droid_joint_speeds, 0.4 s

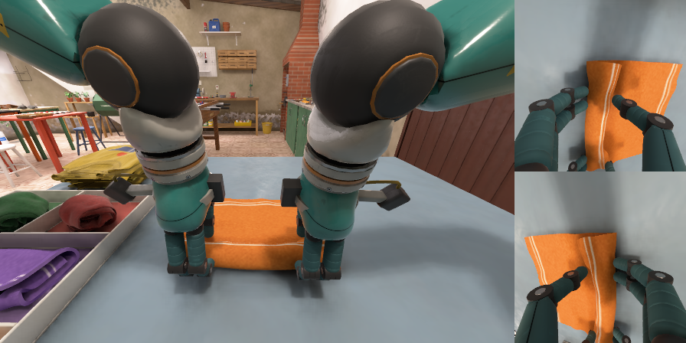R joints 84 44 -87 119 -121 78 98, 407 -73 36, 30 0 -95, -95 1 -30, 36, tips 0 -27 145, 12 27 146, -12 27 147. L joints 100 45 -103 117 -111 63 100, 409 80 36, 24 0 -97, 97 0 24, 34, tips 0 26 145, 12 -25 146, -12 -25 146. Torso joints 481. Base. Head 0 24. Camera 200 0 250, 91 0 -41, 0 -100 0

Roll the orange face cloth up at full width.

[0.00, -0.01, 0.00, 0.00, 0.02, 0.01, 0.00, 0.73, 0.000, -0.005, 0.003, 0.000, -0.002, 0.001, 0.000, 0.000, 0.003, 0.01, -0.01, -0.04, 0.03, -0.03, -0.02, 0.06, 0.73, 0.000, 0.003, 0.001, 0.000, -0.003, 0.001, 0.000, 0.000, 0.000, 0.001, 0.000, 0.000, 0.000, 0.00, 0.00]
